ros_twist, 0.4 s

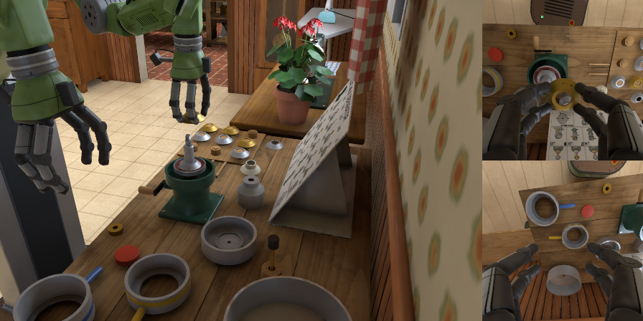R 476 -267 272, 18 1 -98, -6 100 0, 72, tips 18 -44 147, 18 44 147, -18 44 147, -18 -44 147. L 461 93 230, -1 1 -100, -15 99 1, 34, tips 19 25 146, 18 -25 146, -18 -24 146, -18 26 147. Base. Camera 924 -623 574, -37 79 -48, 90 43 1

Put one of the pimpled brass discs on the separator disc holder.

right_twist: {linear: {x: 0.000, y: -0.002, z: -0.001}, angular: {x: 0.00, y: 0.00, z: 0.00}}
right_gripper: {position: 0.072}
right_thumb: {thumb_x: 0.000, thumb_y: 0.000, thumb_z: 0.000}
right_index: {index_x: 0.000, index_y: 0.000, index_z: 0.000}
right_middle: {middle_x: 0.000, middle_y: 0.000, middle_z: 0.000}
right_ring: {ring_x: 0.000, ring_y: 0.000, ring_z: 0.000}
left_twist: {linear: {x: 0.025, y: -0.085, z: -0.029}, angular: {x: 0.00, y: 0.00, z: 0.00}}
left_gripper: {position: 0.019}
left_thumb: {thumb_x: 0.000, thumb_y: 0.000, thumb_z: 0.000}
left_index: {index_x: 0.000, index_y: 0.000, index_z: 0.000}
left_middle: {middle_x: 0.000, middle_y: 0.000, middle_z: 0.000}
left_ring: {ring_x: 0.000, ring_y: 0.000, ring_z: 0.000}
cmd_vel: {linear: {x: 0.000, y: 0.000}, angular: {z: 0.000}}
